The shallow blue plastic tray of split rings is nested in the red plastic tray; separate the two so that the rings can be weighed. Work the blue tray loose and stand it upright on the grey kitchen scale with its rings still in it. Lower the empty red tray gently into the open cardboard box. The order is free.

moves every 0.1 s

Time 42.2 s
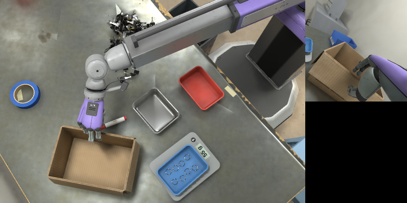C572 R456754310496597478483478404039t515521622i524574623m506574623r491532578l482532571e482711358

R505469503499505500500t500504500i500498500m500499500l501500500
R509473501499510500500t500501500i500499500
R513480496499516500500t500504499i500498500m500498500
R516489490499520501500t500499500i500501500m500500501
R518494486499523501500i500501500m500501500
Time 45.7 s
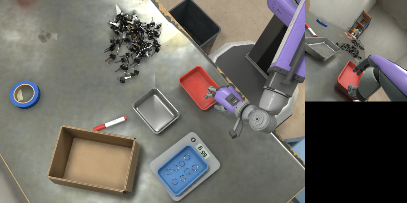C572 R558779344479594525442467574036t515522622i524573623m506573623r491532578l482532570e597731334

R513508510501506499500
R507505506
hold
hold
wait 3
R499500501
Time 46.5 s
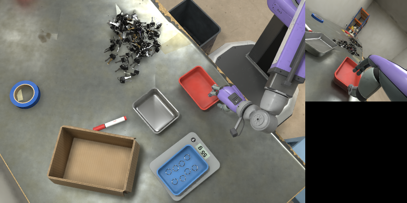C572 R560780346480594526444467576036t515522622i524573623m506573623r491532578l482532570e598733335

hold
R499500501
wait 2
R499502501t500503500i500497500m500497500
R499505501i500499500m500499500
R499511501t500508499i499497500m500497500r500499497l501500498
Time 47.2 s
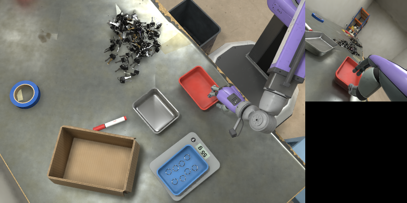C572 R560782346480594526444467576032t516525622i524572623m506572623r491532578l482532570e598734335

R500516502t499501500i500498500r500500499l500501501
R500518502t500502500m500499500l500501500
R499517501t500505499i500496500m500496500r500499498l500500499
R499513501t500498500i500500501m500500501r500499500l500500501
R499508501i500501500
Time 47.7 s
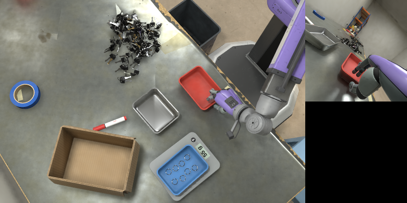C572 R560790346480594526444467576026t515528621i524569623m506569623r491531577l482532569e598741334

R500503501i500502500m500502500r500500501
R500501501t500498501
hold
Rt500502500i500492499m500495500
Rt500505500i500493500
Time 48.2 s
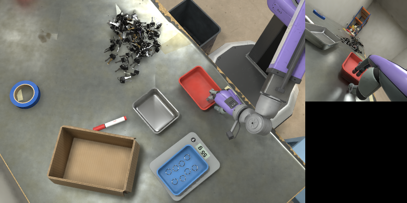C572 R560791346480594526444467576027t515526622i524567623m506568623r491531578l482532570e598741334

Rt500505500i500494500
Rt500504500i500497500m500495500
Rt500504500
Rt500501500m500499500
Rt500506498i500496499m500498499r500500498l501500499
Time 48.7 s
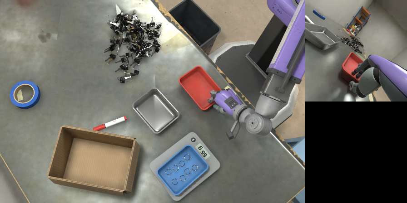C572 R560791346480594526444467576016t515531622i524562623m506563623r491531578l482532570e598741334

Rt500502500i500499500m500499500r500501500l501501500
Rt500503500i500499500m500498500r500500499l501500500
Rt501505499i499498500m500497499r500499497l501500499
Rt500501500i500499500m500498500r499500500l500500501
Rt500503500i500497499m500496500r500500501
